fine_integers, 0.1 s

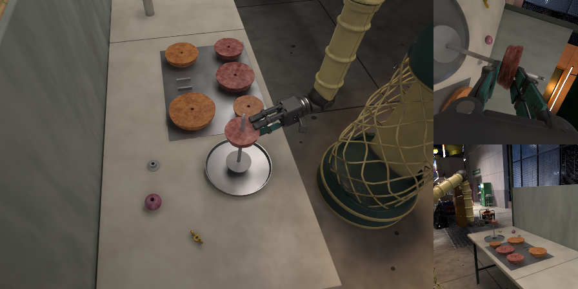R 821 -134 219, 98 -13 -17, 17 -2 99, 30. Base. Camera 1226 327 966, -28 -50 -82, -87 49 0
82126,-13418,21850,13989,12317,10324,3035,0,0,0

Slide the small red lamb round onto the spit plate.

82177,-13404,16753,13954,12315,10383,1027,-7,0,-1
